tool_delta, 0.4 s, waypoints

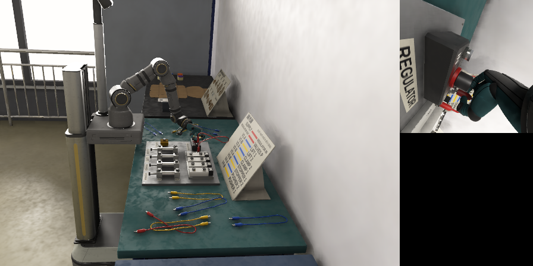R 35 755 1691, 14 39 -91, 99 -8 12, 1, tips 15 28 90, 16 46 91, 6 38 53. Base. Camera 832, 2 39 92, 100 -6 0

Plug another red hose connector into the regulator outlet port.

R505499502500500501501t505520487i504483487m500500500 B500500500
